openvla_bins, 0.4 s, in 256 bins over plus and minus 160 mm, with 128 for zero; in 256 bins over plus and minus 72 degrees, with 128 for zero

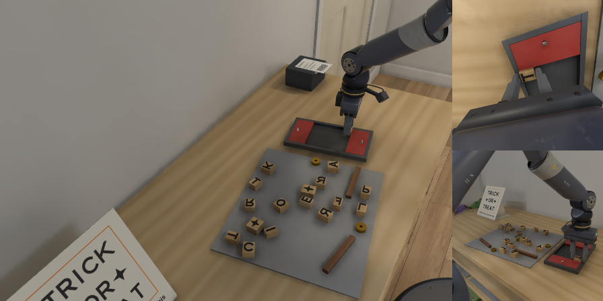R 376 -72 1185, 8 77 63, -41 60 -69, 35. Camera 1553, -7 -77 -63

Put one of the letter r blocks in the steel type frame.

127 120 120 128 128 128 80
